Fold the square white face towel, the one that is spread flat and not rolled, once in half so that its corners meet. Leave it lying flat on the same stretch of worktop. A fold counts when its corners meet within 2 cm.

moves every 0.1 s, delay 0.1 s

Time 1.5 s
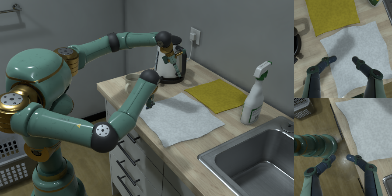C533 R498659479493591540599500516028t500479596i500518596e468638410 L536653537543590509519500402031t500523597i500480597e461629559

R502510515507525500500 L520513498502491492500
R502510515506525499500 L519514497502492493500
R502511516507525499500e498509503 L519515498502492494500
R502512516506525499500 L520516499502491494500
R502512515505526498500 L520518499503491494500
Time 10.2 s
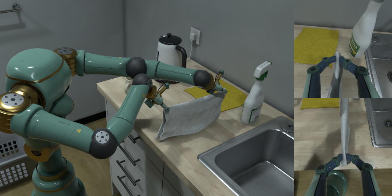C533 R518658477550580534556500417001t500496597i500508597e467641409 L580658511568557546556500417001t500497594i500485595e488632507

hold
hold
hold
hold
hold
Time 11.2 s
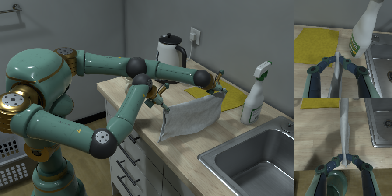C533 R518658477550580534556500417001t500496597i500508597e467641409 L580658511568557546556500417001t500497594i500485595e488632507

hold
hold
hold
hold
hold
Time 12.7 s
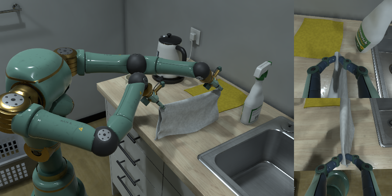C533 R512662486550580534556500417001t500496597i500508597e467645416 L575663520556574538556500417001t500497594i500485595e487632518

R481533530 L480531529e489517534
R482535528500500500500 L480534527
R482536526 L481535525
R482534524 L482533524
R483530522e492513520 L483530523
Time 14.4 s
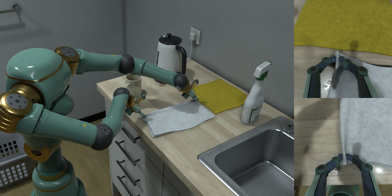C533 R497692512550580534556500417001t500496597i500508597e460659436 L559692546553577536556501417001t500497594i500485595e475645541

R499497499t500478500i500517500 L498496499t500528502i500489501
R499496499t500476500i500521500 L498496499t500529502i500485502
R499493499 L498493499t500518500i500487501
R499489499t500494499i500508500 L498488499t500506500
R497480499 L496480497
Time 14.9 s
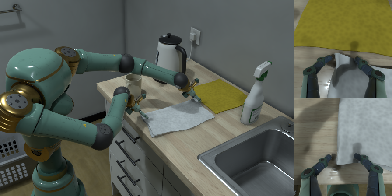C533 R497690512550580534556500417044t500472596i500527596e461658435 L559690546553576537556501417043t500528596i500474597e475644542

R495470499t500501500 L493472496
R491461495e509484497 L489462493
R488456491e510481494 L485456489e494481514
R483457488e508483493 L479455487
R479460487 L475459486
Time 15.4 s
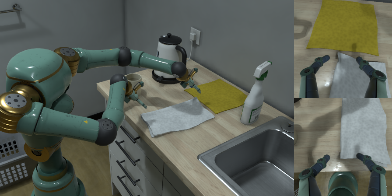C533 R493671509550580534556500417044t500472596i500528597e465650433 L554672542553576536556501417044t500528597i500472597e471635550

R479468488 L475469486
R483478489 L478479487
R490488493 L487488492
hold
hold
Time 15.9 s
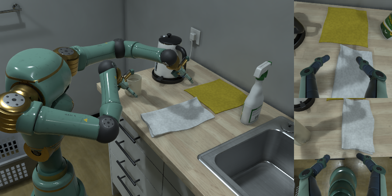C533 R485658504550580534556500417044t500472596i500528597e467647431 L544659536553576536556501417044t500528597i500472597e467632554

hold
L498499499
hold
R503505502501500499500t500505500i500495500 L501504502t500495500i500505500
R512515505502500497500 L506514507
R519527506503500495500t500505500i500495500 L513526509t500495500i500505500
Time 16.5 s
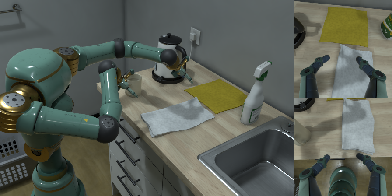C533 R487660505551579535556500417040t500475596i500526597e466648431 L545661538553577537556501417040t500525597i500474597e468633554

R523537504504500494500t500505500i500495500e495516494 L522535506t500495500i500505500
R522543502503500495500t500505500i500495500e493517495 L526540504t500495500i500505500
R518544501502500496500t500505500i500495500e492518498 L522541505t500494500i500505500
R510539504502500497500t500505500i500495500e492516503 L514537507t500494500i500505500
R503530506t500505500i500495500 L506530508t500494500i500505500
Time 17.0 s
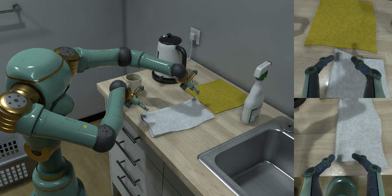C533 R499682508557572538555500417025t500483596i500519597e462657430 L557682542553577537556501417024t500517597i500482597e474641544

R498521508t500505500i500495500 L498522509t500494500i500505500
R494515510t500505500i500495500 L493515509t500494500i500505500
R493510509t500505500i500495500 L492509509t500494500i500505500
R493506508t500505500i500495500 L493506507t500494500i500505500
R494504506t500505500i500495500 L494504506t500494500i500505500
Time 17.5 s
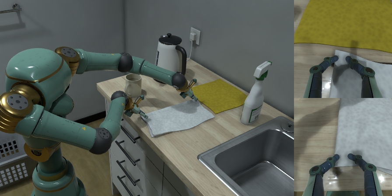C533 R498692513558572539555500417010t500491596i500511597e459661435 L556692547553577536556501417008t500508597i500489597e473645545

R495503505t500505500i500495500 L495503505t500494500i500505500
R495502505t500505500i500495500 L495502506t500494499i500505500
R495501507t500505500i500494500 L493501508t500494499i500505500
R495500507t500505500i500493499 L494501507i500506499
Rt500506500i500492499 Li500507499
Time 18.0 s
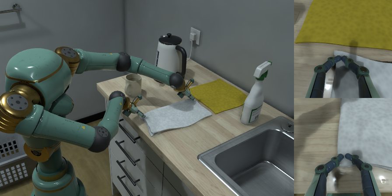C533 R496693516558572539555500417001t500496597i500508598e458662438 L554694550553576536556501417000t500502597i500493598e471645547

Ri500492499 Lt500498499i500507499
Ri500491498 Li500507499
Rt500506497i500490495 L498501500t500497498i500506498
R499498500t500511494i500482490 L498499500t500491495i500513493
R498494500t500516490i500475484 L498495500t500486492i500519488
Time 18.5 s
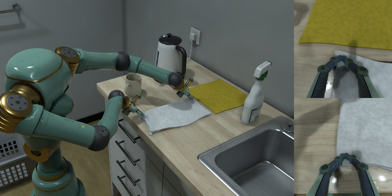C533 R495693517558572539555500417000t500500597i500506599e458662439 L553694551553576537556501417000t500501597i500496598e470645548

R498485499i500474483 L497485499t500484491i500522485
R498473496t500515490e508487497 L496471496t500485491
R498473496t500515490 L496472496i500523485
R499486497 L497485497
Rt500514491
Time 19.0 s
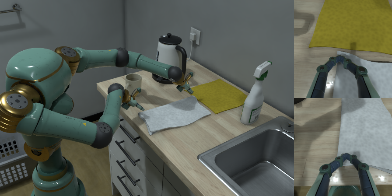C533 R495684517558572539556500417000t500502596i500506599e460658437 L553684551553576537556501417000t500498596i500494599e469641551

R499499499t500496501i500495498 Li500525484
Lt500501499i500508496
Rt500497500 Lt500501500
Ri500494497 Lt500498498i500512494
Rt500504498i500490495 L498498498t500489493i500521487
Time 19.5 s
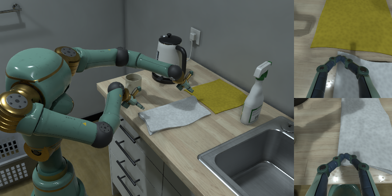C533 R495684516558572539555500417000t500498597i500506599e460658437 L553684551553577536556501417000t500502596i500495598e469641551

Rt500509495i500483491 Lt500488493i500522487
Rt500511494i500481489 L498498499t500487492i500523485
Rt500511494
Rt500511494i500480488
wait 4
R494478493i500481488 L492477492t500489493
R490458486t500503497i500489493 L486456484t500496497i500515491e495483510
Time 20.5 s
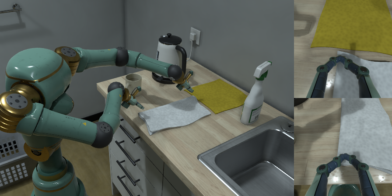C533 R495684516558572539555500417000t500499596i500504598e460658437 L553684550553577536556501417000t500500595i500495598e469641551

R485454482t500488501i500507499e511483488 L480452479t500513501i500496498e494482511
R482459480t500476501i500521499e509484488 L476457476t500525502i500480499e493486509
R482467482t500477501i500523500 L477466480t500524501i500477500
R485476486 L480477485499500500500
R491487493t500494499 L488488491
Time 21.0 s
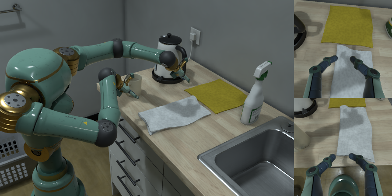C533 R487663508558572539556500417030t500478597i500519597e465651431 L542662540553576537556501417028t500521597i500482597e465633556

L495495497500500500500
Lt500501500
hold
hold
hold
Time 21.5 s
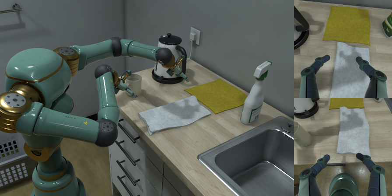C533 R486659506558572539555500417044t500472596i500527597e465650431 L540659538553577536556500417044t500527596i500473597e464632557

hold
hold
hold
hold
hold
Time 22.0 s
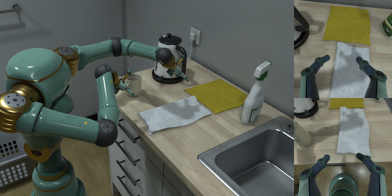C533 R486659506558572539555500417044t500472596i500527597e465650431 L540659538553577536556500417044t500528596i500473597e464632557

done
